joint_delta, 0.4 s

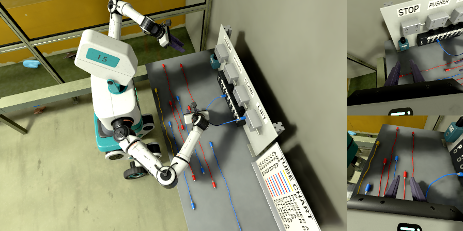R joints 105 61 -99 109 -52 60 -48, 435 -121 913, 2 67 -74, 100 -4 -1, 37. L joints 152 53 -110 120 -80 77 59, 462 199 1101, 67 -8 -74, -11 -99 0, 34. Torso joints 231. Base. Camera 226 -708 2109, 8 44 -90, 97 -24 -3

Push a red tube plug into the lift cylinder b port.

R500500500500500500500497 B500500500
